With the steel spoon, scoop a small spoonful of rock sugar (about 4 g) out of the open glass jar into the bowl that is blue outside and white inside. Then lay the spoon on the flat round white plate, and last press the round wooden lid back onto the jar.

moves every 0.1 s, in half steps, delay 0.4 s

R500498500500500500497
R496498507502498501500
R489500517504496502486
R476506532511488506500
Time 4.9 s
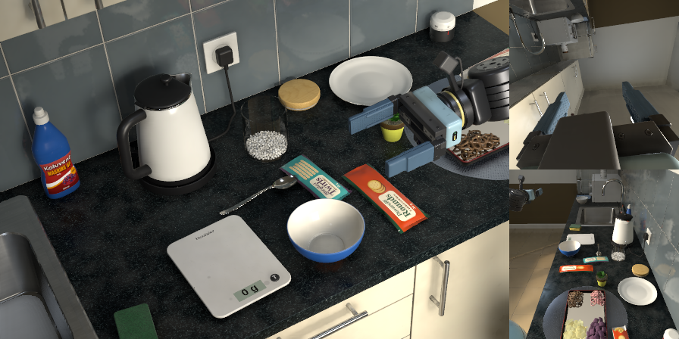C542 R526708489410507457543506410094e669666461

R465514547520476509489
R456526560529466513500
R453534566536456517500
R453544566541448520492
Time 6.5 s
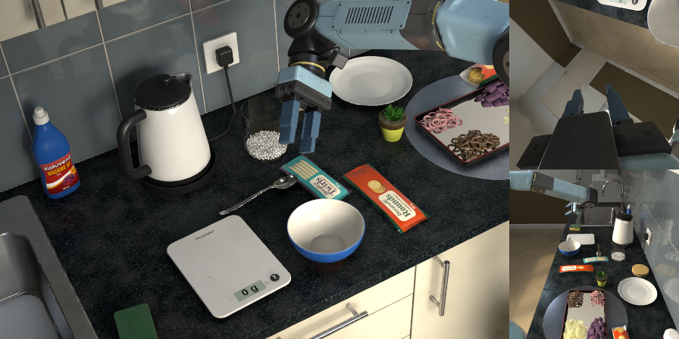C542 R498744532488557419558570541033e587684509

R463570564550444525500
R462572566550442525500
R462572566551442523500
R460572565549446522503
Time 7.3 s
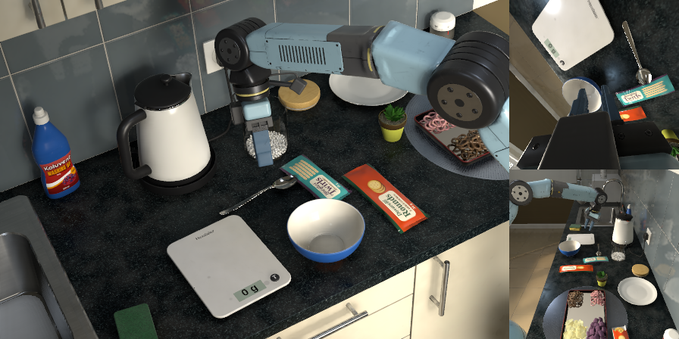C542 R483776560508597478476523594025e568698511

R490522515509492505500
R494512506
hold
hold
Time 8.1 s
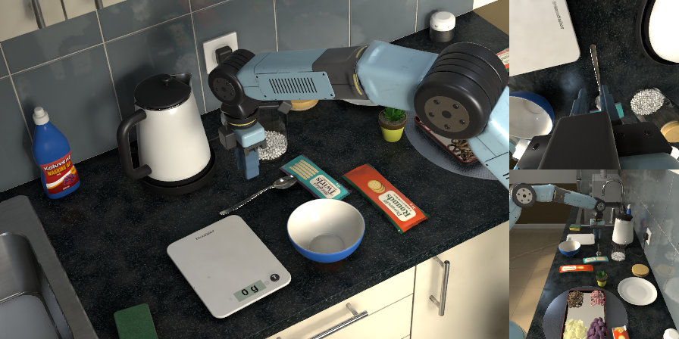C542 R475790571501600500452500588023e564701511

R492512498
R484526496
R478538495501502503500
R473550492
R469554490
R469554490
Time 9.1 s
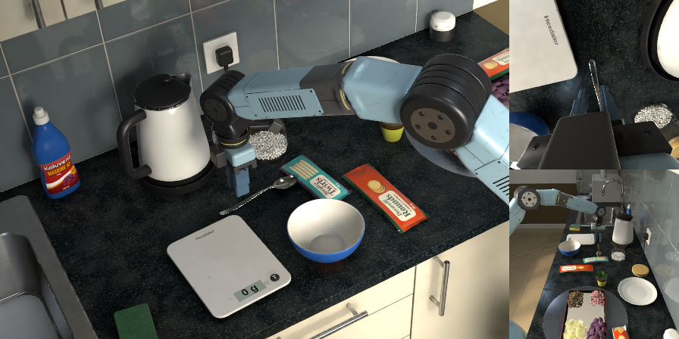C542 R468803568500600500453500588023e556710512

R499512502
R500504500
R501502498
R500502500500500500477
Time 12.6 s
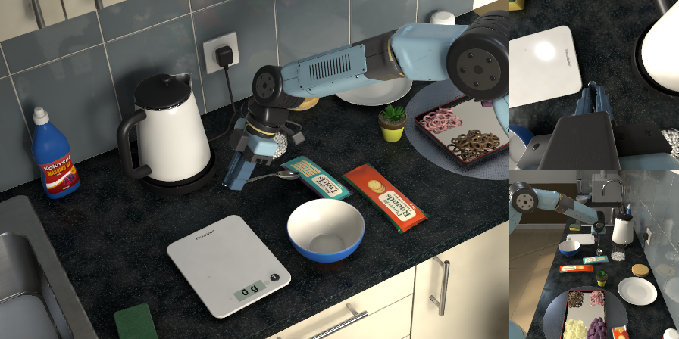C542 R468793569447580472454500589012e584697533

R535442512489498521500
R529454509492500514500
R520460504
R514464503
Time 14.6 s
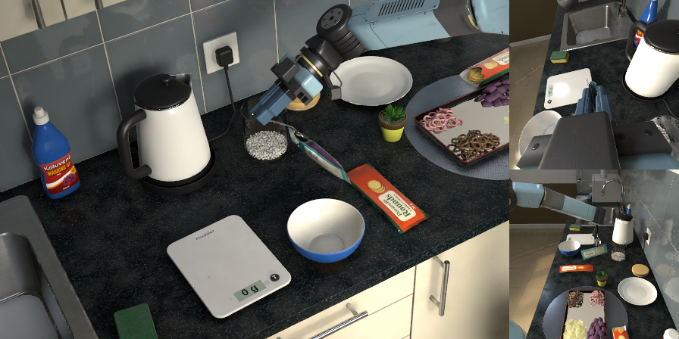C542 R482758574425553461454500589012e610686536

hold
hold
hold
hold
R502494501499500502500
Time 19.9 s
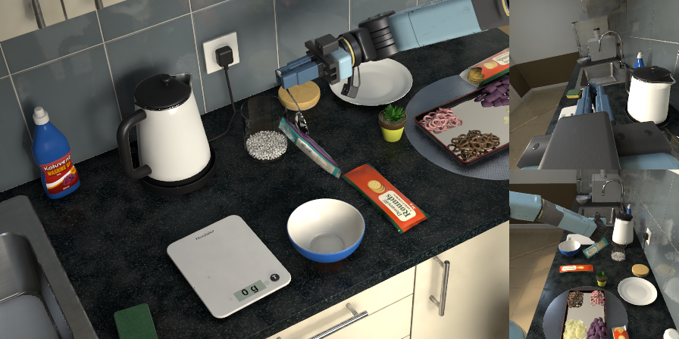C542 R494741580411505454454501589012e626689547

hold
hold
hold
hold
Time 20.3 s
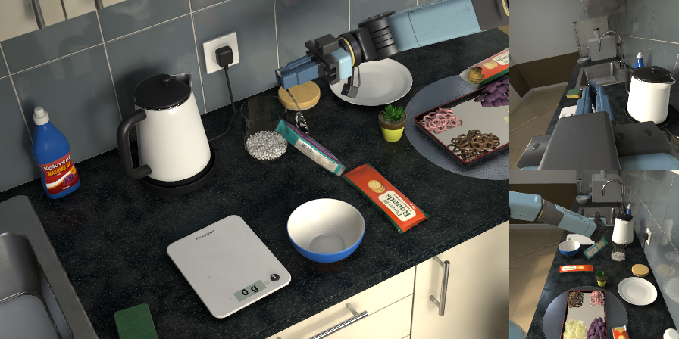C542 R494741580411505454454501589012e626689547

hold
hold
hold
hold
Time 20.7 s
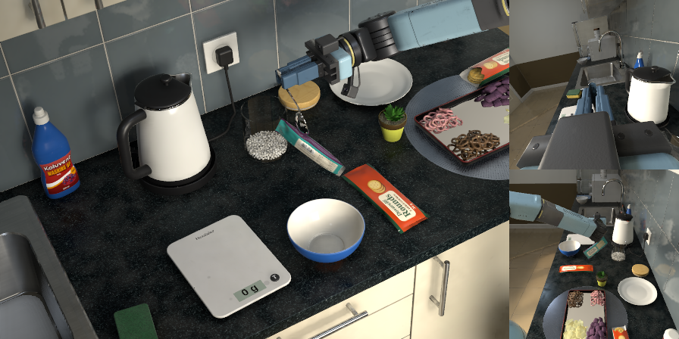C542 R494741580411505454454501589012e626689547

hold
hold
hold
hold
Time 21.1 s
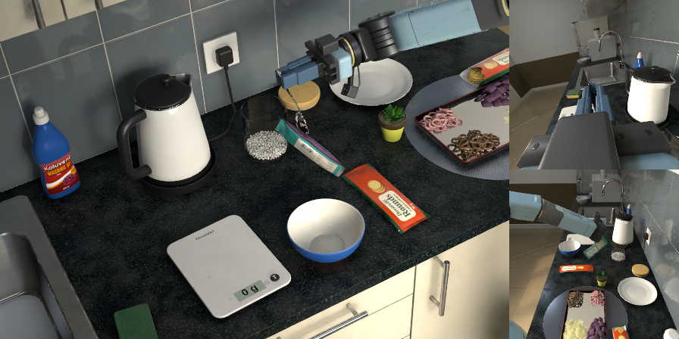C542 R494741580411505454454501589012e626689547

R495502497504500497500
R488508493507500492500
R476516485510500482500
R468526480514500474500
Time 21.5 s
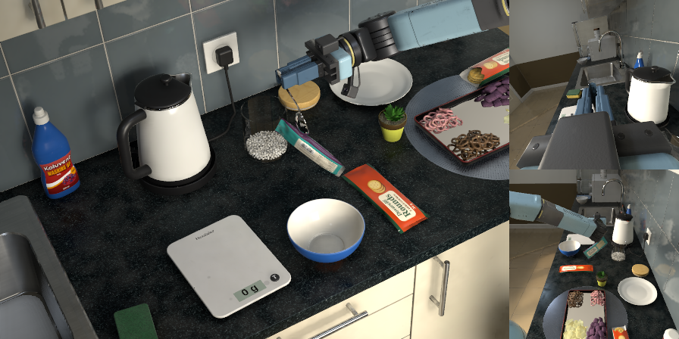C542 R494741580411505454454501589012e626689547

R461536476518500467500
R456544476520502463500
R456548476521502461500
R458550477520500459500
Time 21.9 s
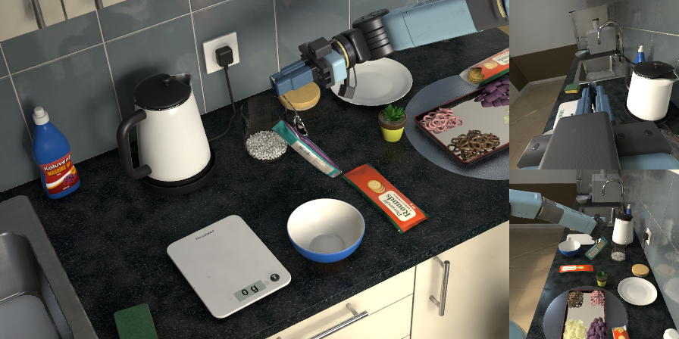C542 R490745577413519454454500589012e622688544

R461552479520500459500
R464554478521500461500
R468556483521502461500
R472556485522502460500
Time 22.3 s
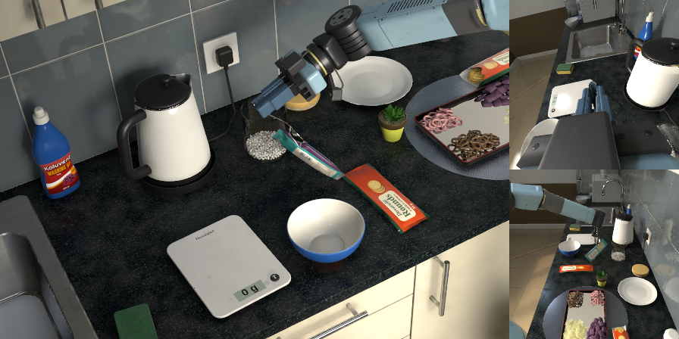C542 R480756572422548459454500589012e611686537

R475558487522500460500
R479560489522500460500
R482562490521500461500
R486562492521500461500
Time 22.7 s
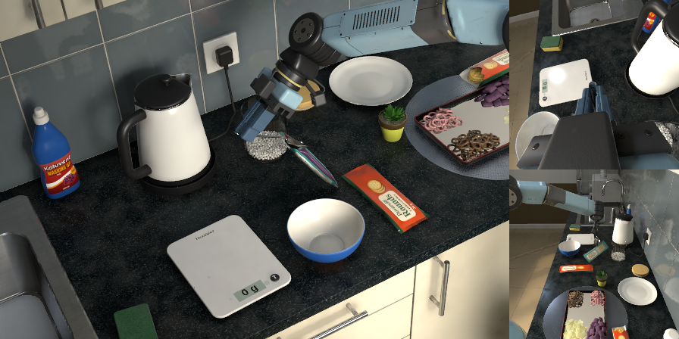C542 R473768568440574469454500589012e597688530

R493556496519500465500
R497546496516502470500
R501532498512502477500
R501522498506500485500
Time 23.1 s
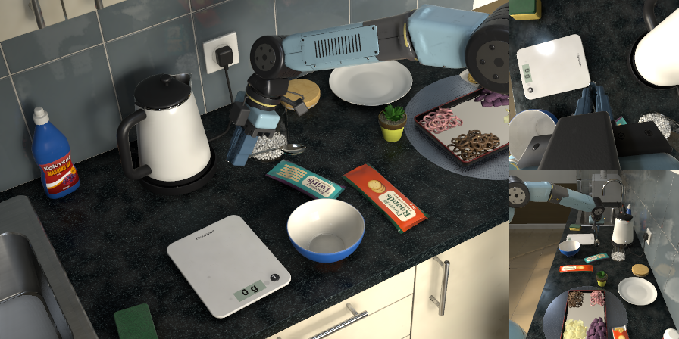C542 R469782566464591482454500589012e581693523

R502508501504500493500
hold
hold
hold
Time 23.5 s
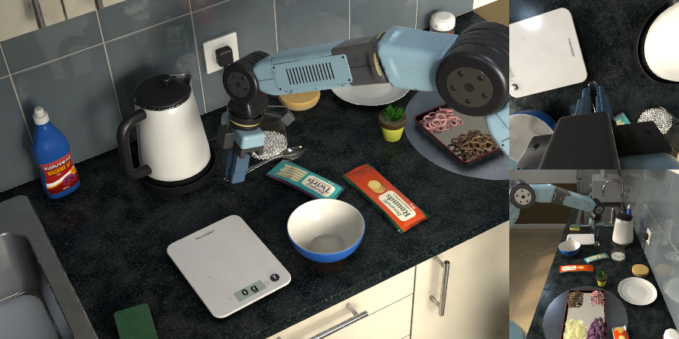C542 R469790566480597490454500589012e572698519

R501484503498498499500
R501468507499496502500
R500444516496492507500
R499424522492488514500
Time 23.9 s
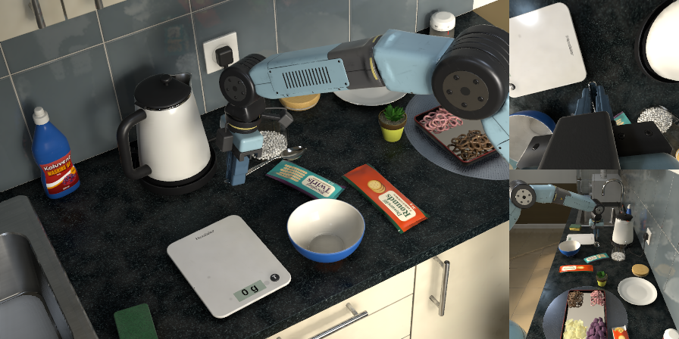C542 R469791566481598491454499589012e571698519

R498406538488478523500
R497396544482468529500
R499402552475462534500
R498416554471458537500
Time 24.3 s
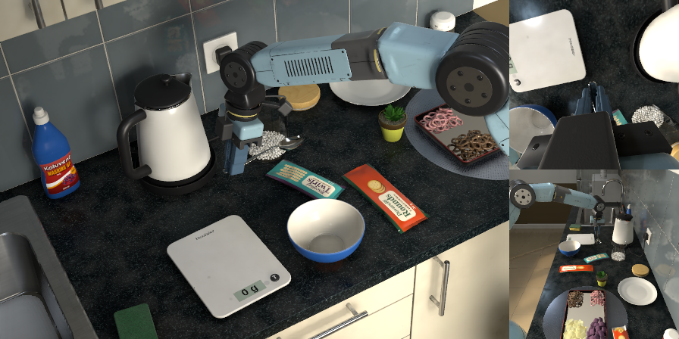C542 R468781569477596487449499586012e575697521

R501442553468458537500
R503468545466462534500
R506496540466472529500
R510514533466480525500
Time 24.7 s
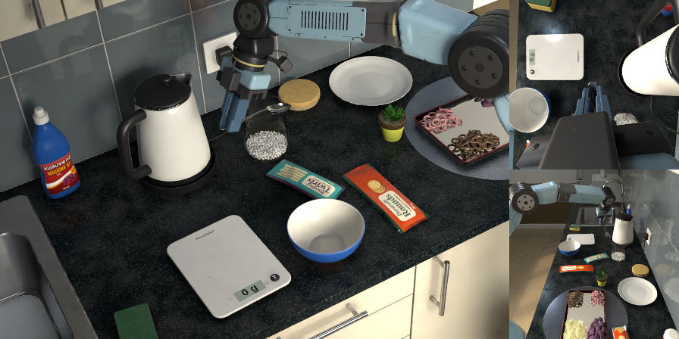C542 R468761579462585464429498570012e581702537

R515524531465490522500
R518528535466496520500
R521528536464500519500
R519530536464500519500
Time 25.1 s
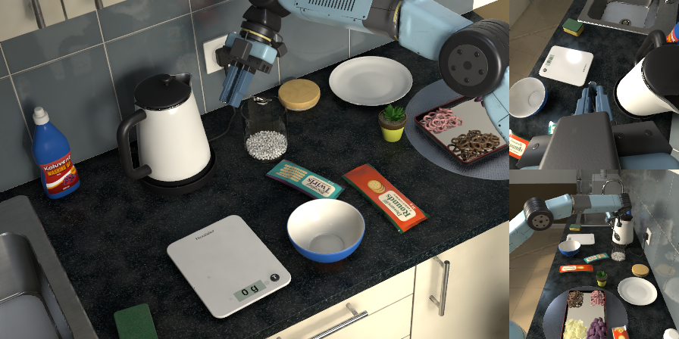C542 R469759587456564437416495554012e581718554

R519532533470500518500
R517534527476500514500
R512534520482500508500
R508532514488500505500
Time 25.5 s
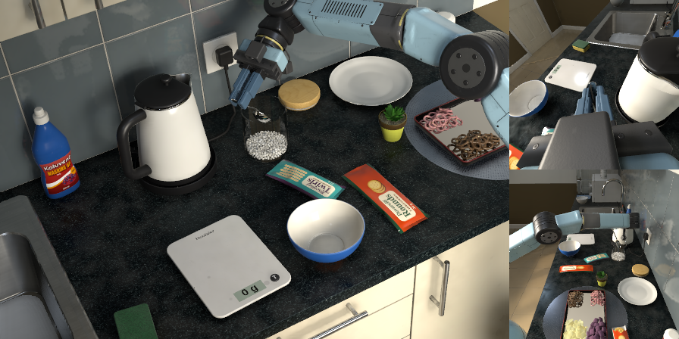C542 R473765594449540423416497554012e586731567

R505526507497500501500
R505518507505500498500
R503514504510500494500
R503512504513500493500
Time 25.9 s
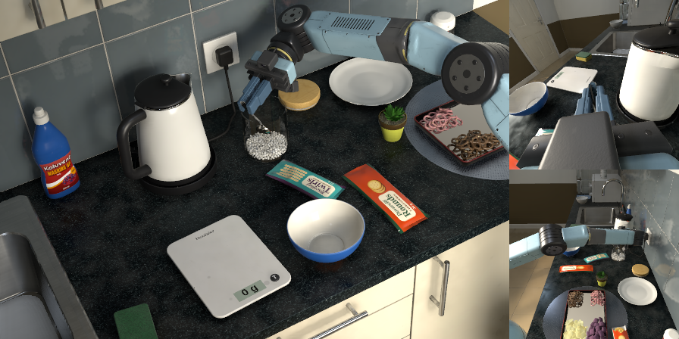C542 R475773599447525419416498554012e588740573

R503512504514500492500
R503512504514500492500
R503510504514500492500
R502508501513500493500
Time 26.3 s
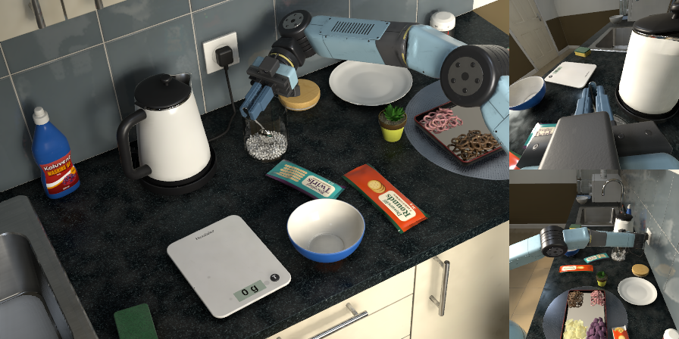C542 R476777600448531421416497554012e587740573

R500504500513500493500
R499498497513500493500
R496492491513500493500
R493488487515500492500
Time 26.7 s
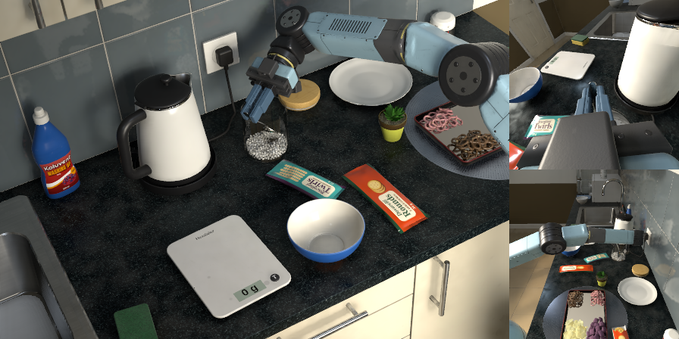C542 R476780601450541424416497554012e586737571

R492488485515500492500
R492486482515500492500
R492486482511500492500
R490482481507500495500
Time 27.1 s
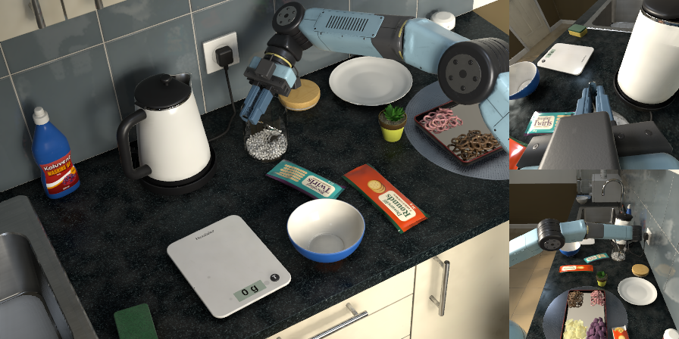C542 R475780599452551429416496554012e585733567

R492482486
R493480487503500499500
R495486488509500496500
R493492487515500492500
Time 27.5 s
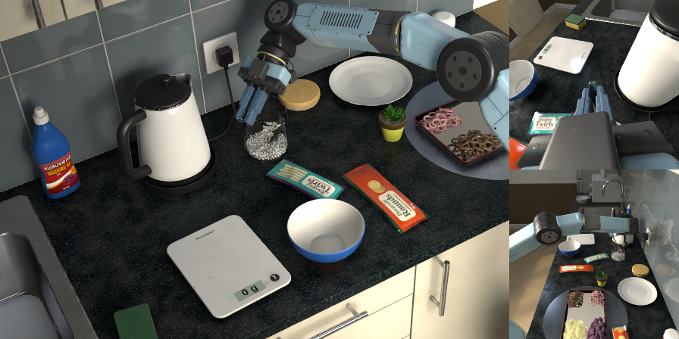C542 R473777595455559433415495553012e583727563

R492504485523500487500
R492514482530500482500
R491516479538500480500
R490524481542500477500
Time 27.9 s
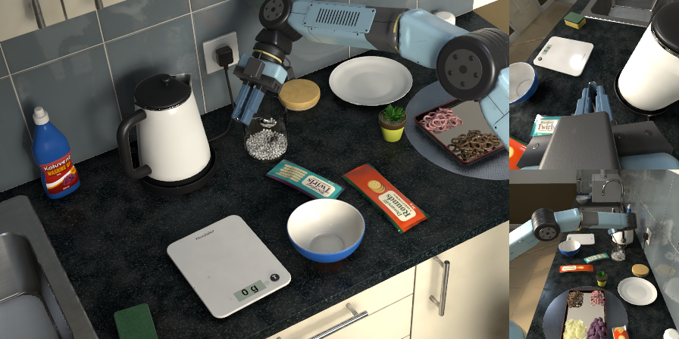C542 R472775592457564437415495553012e582723559

R492522485542500477500
R493522487542500477500
R496514491538500480500
R495504493533500481500
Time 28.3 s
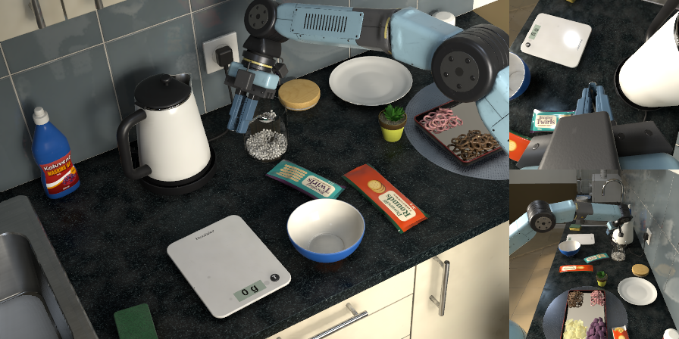C542 R470780588467583456414493551012e577716548

R497494496524500486500
R498486495516500491500
R501484498512500495500
R499486497506500497500
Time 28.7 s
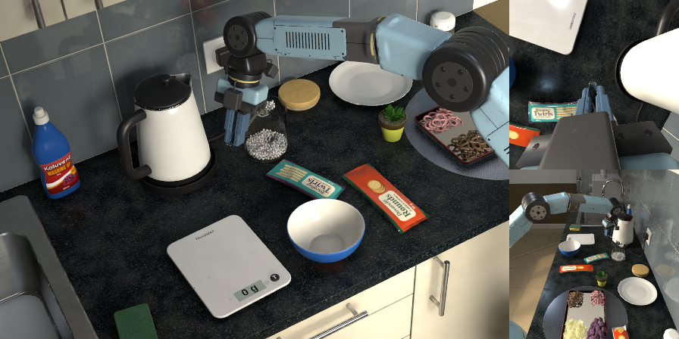C542 R468784586480596480413493549012e571710537

hold
hold
hold
hold
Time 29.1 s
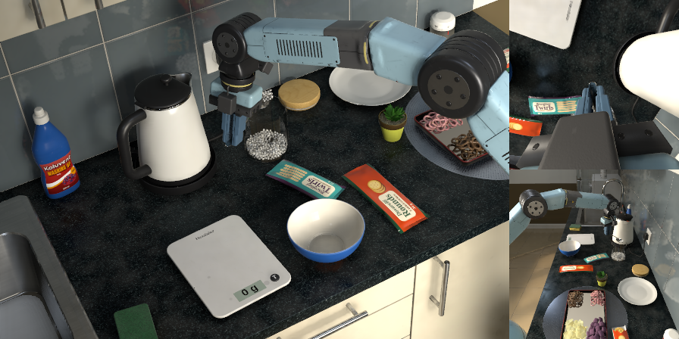C542 R468781586485598489413492549012e569709532

hold
R502490501496500503500
R502482501491500504500
R502472501485500508500
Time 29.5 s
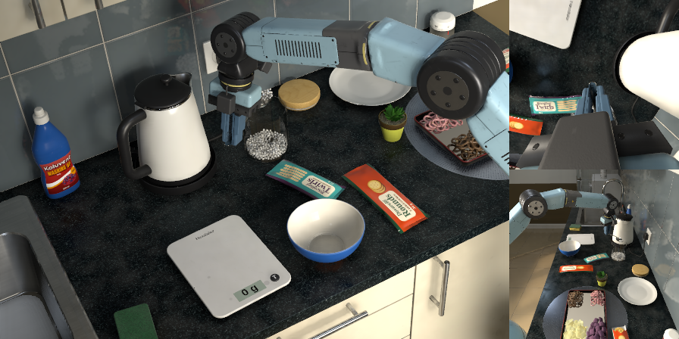C542 R468781586485598489413493549012e569709532

R501464503476500510500
R505456507469500515500
R507452508465500518500
R507452508468500517500
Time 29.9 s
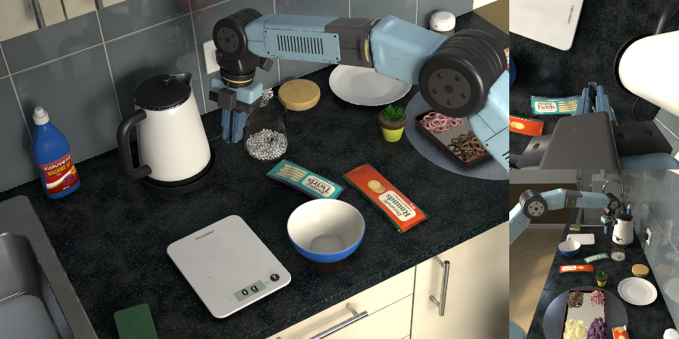C542 R468778585482597483413493549012e570709534

R507460508474500515500
R505470507480500512500
R504476505486500508500
R502488501
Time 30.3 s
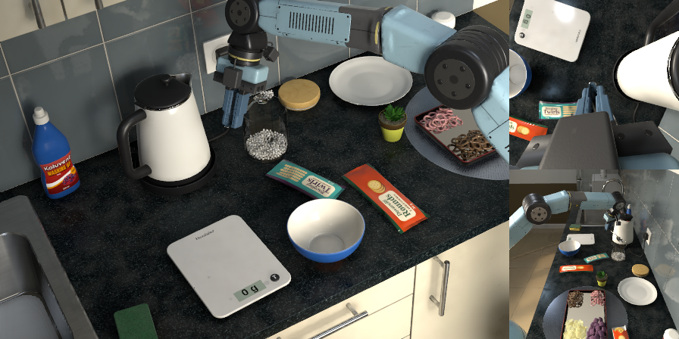C542 R469769587472588462414495551012e574713543

hold
hold
hold
hold
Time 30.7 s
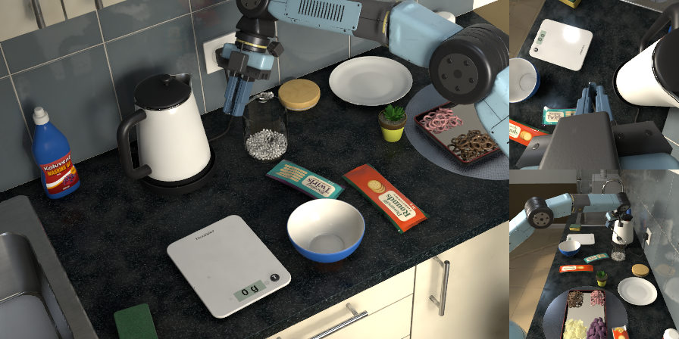C542 R469765588467582453414495551012e577715548

hold
R503502504497500501500
R503508504495498502500
R505518507491496504500
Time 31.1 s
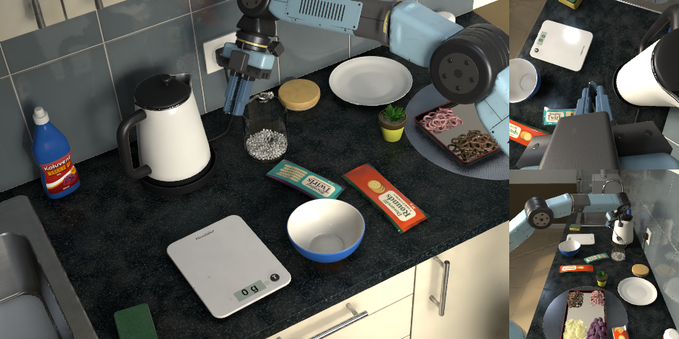C542 R469765588467582453414495551012e577715548

R504522509490494506500
R508526515484494509500
R510526519478494511500
R513518526470496513500
R513508526464496517500
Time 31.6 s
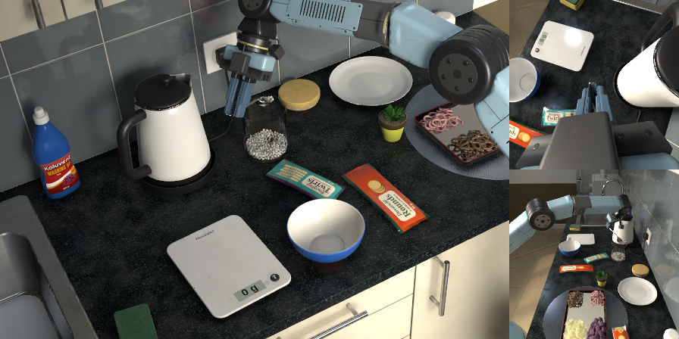C542 R470769589466579448413495550012e577718551

R513500527460498519500
R513492527457500520500
R513488523457500520500
R510488519460500519500
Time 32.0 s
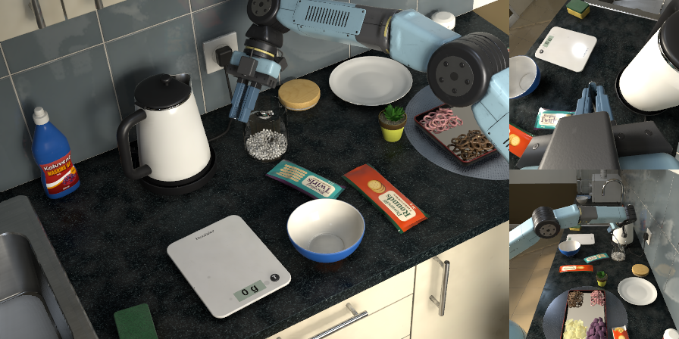C542 R472774593462565434412496547012e579730561

R508490515465500518500
R507496513472500514500
R506502510482500508500
R503506506
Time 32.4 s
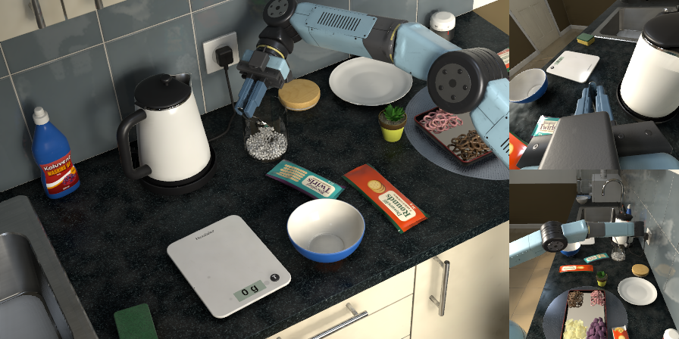C542 R474773598455537419412498548012e582744571

R503508504501500498500
R504508502509500496500
R502510501515500494500
R502510501517500493500
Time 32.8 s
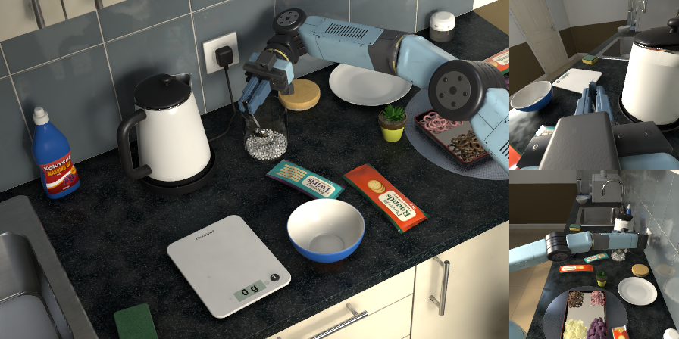C542 R475773601453518414412499548012e583751575

R499512502518500492500
R501512503519500490500
R502512501516500491500
R502510501515500492500
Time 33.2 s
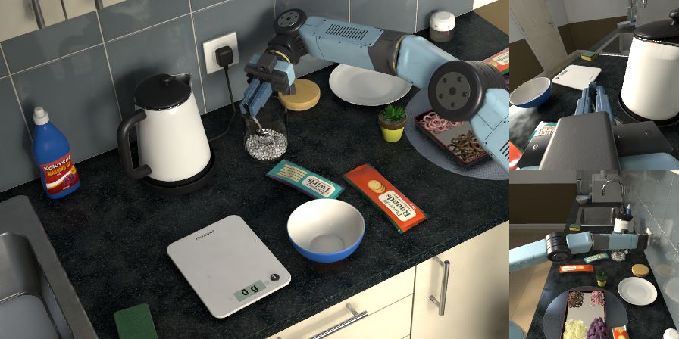C542 R476776601453526415412498548012e582749574

R502508501515500494500
R502504501515500494500
R501498498513500493500
R498494495513500493500
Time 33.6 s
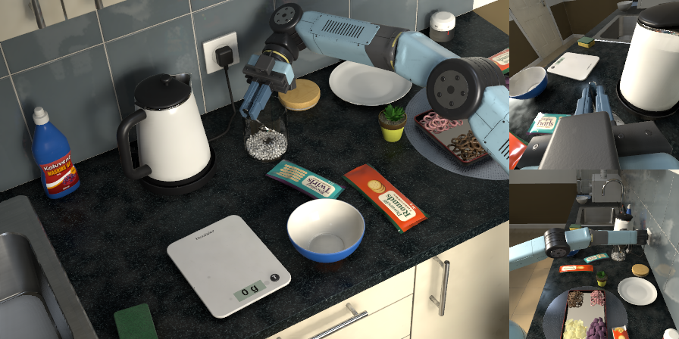C542 R476779602455539419412498548012e581745571

R494490490515500494500
R493488487515500492500
R492486485518500492500
R492488485518500492500
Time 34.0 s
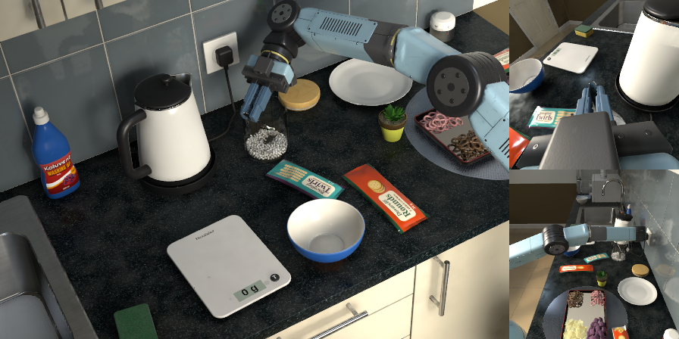C542 R476780601457548424412497547012e580741569

R493486480515500492500
R493488483512500495500
R493484483508500498500
R492484482504500497500
